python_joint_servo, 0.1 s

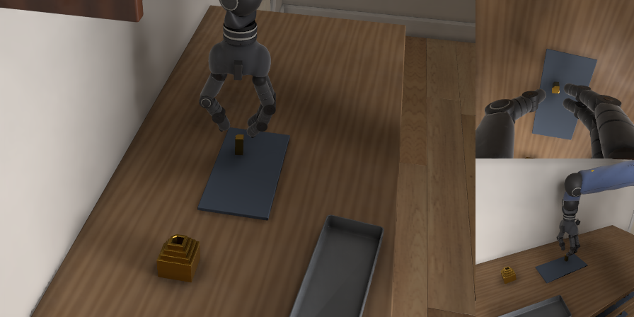R joints 139 41 -133 110 -71 30 -30, 710 -309 84, 0 0 -100, -100 -1 0, 32, tips 0 -28 177, 15 26 179, -15 27 178. Torso joints 371. Camera 635 784 833, 6 -79 -61, -100 -8 1
arm.servo_j([2.430, 0.715, -2.327, 1.929, -1.241, 0.522, -0.521])
arm.gripper.move(0.032)
arm.move_thumb(0.000, -0.028, 0.177)
arm.move_index(0.015, 0.026, 0.179)
arm.move_middle(-0.015, 0.027, 0.178)
torso.move(0.371)

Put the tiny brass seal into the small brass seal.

arm.servo_j([2.425, 0.716, -2.327, 1.931, -1.239, 0.517, -0.519])
